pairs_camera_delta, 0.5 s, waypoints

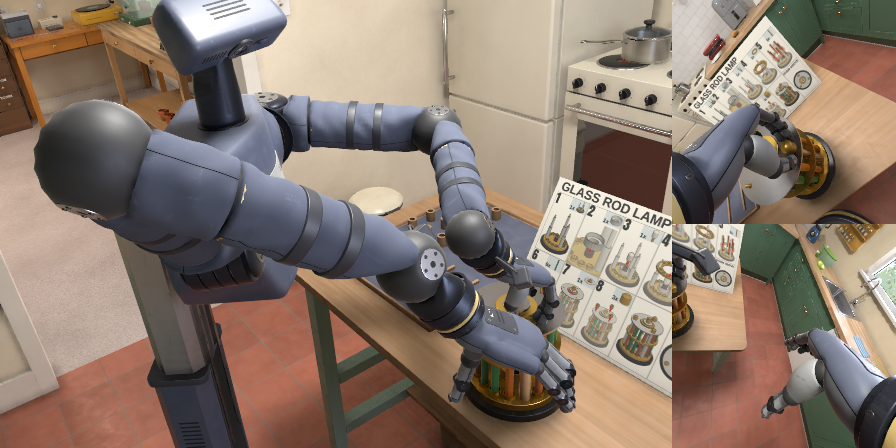R 201 196 733, 11 86 49, 99 -8 -8, 96, tips 15 -12 123, 21 106 124, 4 106 125, -13 107 122, -28 104 102. L 322 161 1043, 11 86 49, -92 28 -28, 29, tips 15 -24 124, 24 -69 125, 7 -69 125, -10 -40 66, -21 -39 60. Base. Camera 892, -11 -86 -49

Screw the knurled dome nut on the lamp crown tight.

R: position x=+0 y=+0 z=+0 rotation rx=+0.1 ry=+0.0 rz=+0.0 | L: position x=+1 y=+0 z=+0 rotation rx=-4.1 ry=-29.9 rz=-17.0 grip=-1 thumb thumb_x=+0 thumb_y=+0 thumb_z=+0 index index_x=+0 index_y=+0 index_z=+0 middle middle_x=+0 middle_y=+0 middle_z=+0 little little_x=+0 little_y=+0 little_z=+0 | base forward=+0 left=+0 turn_left=+0.0
